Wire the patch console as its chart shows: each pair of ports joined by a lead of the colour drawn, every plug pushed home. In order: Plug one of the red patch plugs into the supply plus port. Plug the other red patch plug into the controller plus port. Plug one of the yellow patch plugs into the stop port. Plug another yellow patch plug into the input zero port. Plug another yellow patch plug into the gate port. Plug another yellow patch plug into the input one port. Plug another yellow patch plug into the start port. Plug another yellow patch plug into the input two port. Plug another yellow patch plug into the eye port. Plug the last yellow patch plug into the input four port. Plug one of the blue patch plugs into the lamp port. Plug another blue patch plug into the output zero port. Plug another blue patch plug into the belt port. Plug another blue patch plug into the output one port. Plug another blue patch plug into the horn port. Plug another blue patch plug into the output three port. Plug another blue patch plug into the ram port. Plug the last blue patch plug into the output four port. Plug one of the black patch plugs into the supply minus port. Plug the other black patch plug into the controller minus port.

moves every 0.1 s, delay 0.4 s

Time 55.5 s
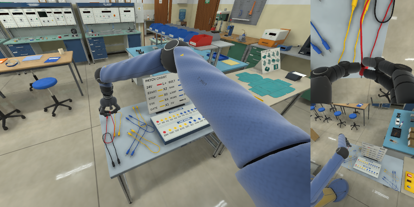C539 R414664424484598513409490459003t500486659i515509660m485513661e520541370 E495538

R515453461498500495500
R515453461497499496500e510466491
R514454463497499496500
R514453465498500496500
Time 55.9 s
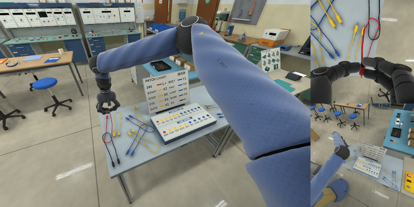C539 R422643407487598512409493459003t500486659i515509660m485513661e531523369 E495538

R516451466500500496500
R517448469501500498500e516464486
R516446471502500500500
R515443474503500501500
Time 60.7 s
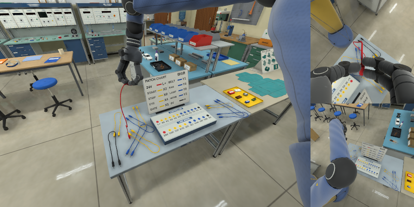C539 R466583388478592467417500556002t500486660i515509660m485513661e577487355 E495538

R526529499491520512500t500516490i500488493m500485492e571566487
R526530500492520513500e570565479
R526531500493521514500e567566471
R525531499494521515500e565564463
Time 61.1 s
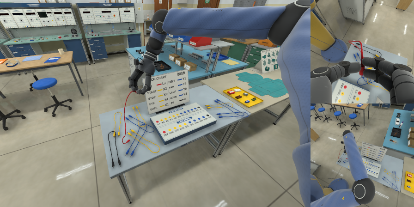C539 R474593389460584464432500574002t500486660i515509660m485513661e604513360 E495538

R524532499496521516500e564562458
R524532499497522516500e558559453
R524531500498522516500e552552449
R523531499499521516500e545545449
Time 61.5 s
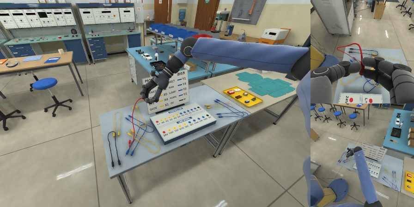C539 R486608390433569472462500592002t500486660i515509660m485513662e633541351 E495538

R522529498500520516500e539540449
R523528498501520515500
R523529498502520515500
R521532499504519514500
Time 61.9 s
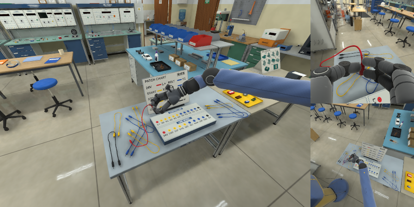C539 R496623391414551494493500600002t500486660i515509660m485513662e657564332 E495538

R520536499504518513500
R516540500504515511500
R511543500504512508500e500527487
R504540500503507505500
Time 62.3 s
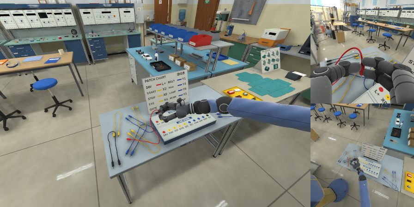C539 R506635392407531521522501598002t500486660i515509660m485513662e671579312 E495538

R500534500
R499525500t500515490m500486492
R499514498t500513492i500490494m500488493
R498506498t500512493i500491495
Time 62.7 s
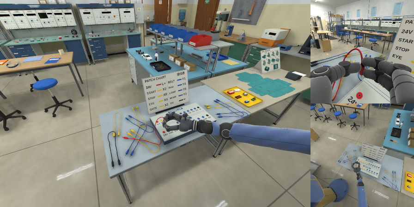C539 R513650393410519538539501592002t500486660i515509660m485513662e674592302 E495538

hold
hold
hold
hold
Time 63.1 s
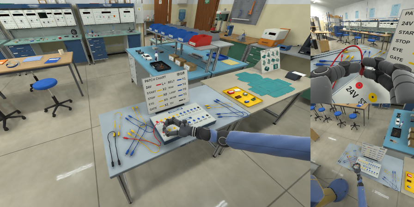C539 R513662392410516541541500591002t500486660i515509661m485513662e672598302 E495538

hold
R500498500
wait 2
R499499499
R499500498499500499500
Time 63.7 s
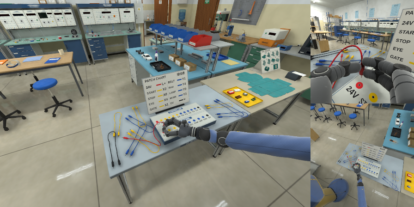C539 R513663393410516541541500591002t500486660i515509661m485513662e672599302 E495538

R500502496
R500503495499500499500
R500503496
R500503497500500499500
R500504497
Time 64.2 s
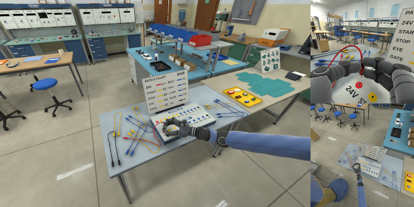C539 R513663393410517541542501591002t500486660i515509661m485513662e672598302 E495538

R499504497
R499504498
R499504499
R500503499
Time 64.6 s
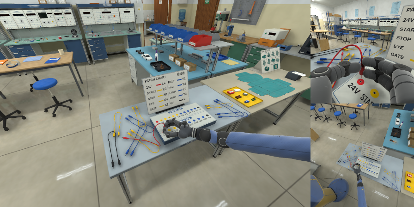C539 R514665392411518541542501591002t500486660i515509661m485513662e672598302 E495538

R500502499
R499502499
R499502499
R499502499
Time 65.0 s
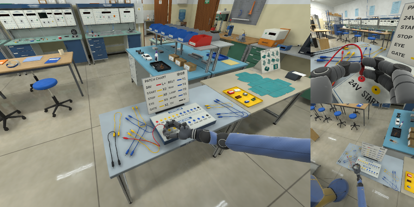C539 R514667391411519541542501591002t500486660i515509661m485513662e672600302 E495538

Rt500512492
Rt500514491i500489494m500487493
Rt500515490i500488493m500486492
Rt500516489m500485491
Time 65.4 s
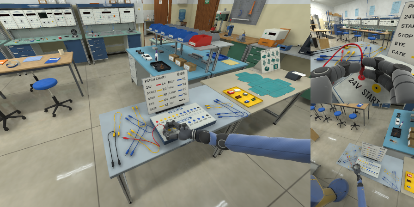C539 R514668391411518541542501591002t500486660i515509661m485513662e672600302 E495538

Ri500487492
R500501499
R500503499
R499505499499500499500
R499506499
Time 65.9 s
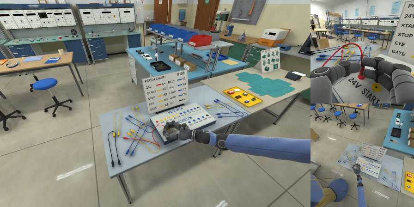C539 R514669391411518541542501591002t500486660i515509661m485513662e671601302 E495538

R499506499
R499507498
R499507498e498502502
R499507499e498502502
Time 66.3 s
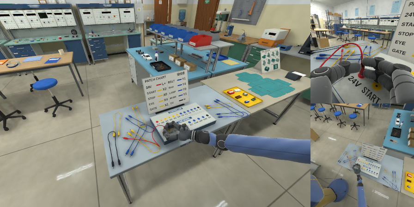C539 R514670391411519541541501591002t500486660i515509661m485513662e671601302 E495538

R500508499e498503501
R500508498e499503500
R499499499500500500500
hold
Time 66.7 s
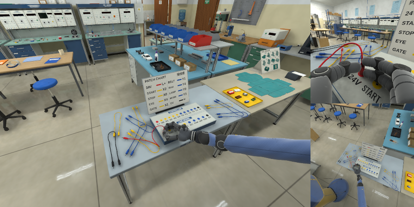C538 R514672392411519541541501591002t500486660i515509661m485513662e671602303 E495538

hold
hold
hold
hold
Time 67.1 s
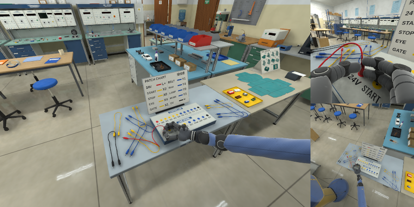C538 R514671392411519541541501591002t500486660i515509661m485513662e671601303 E495538

R499499498t500515490i500489493m500486492
Rt500507494i500496496m500493495
Rt500496499i500507499m500503498
Rt500492498i500511499m500508498
R500499498t500490500i500513500m500509499
Rt500493500i500508501m500506500
Rt500498500
hold
